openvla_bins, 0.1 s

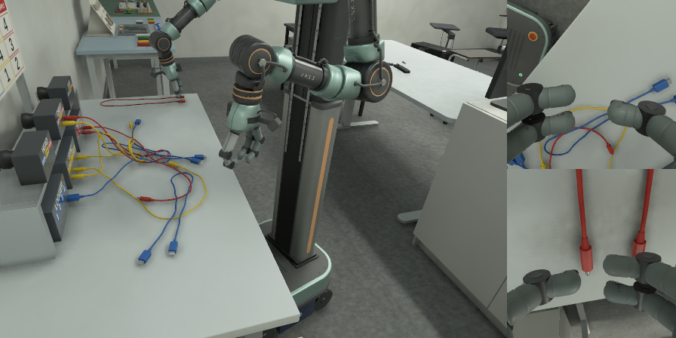R -315 -316 1503, 18 73 66, -23 -62 75, 16, tips 0 -17 128, 12 16 130, -12 17 129. L -32 -12 786, -12 86 49, -54 36 -76, 24, tips 0 21 129, 12 -20 131, -12 -20 130. Base. Camera 580, 5 -85 -53

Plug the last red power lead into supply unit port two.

127 134 132 128 128 128 20 128 128 128 128 128 128 128 128 128 128 128 128 128 128 128 48 128 128 128 128 128 128 128 128 128 128 128 128
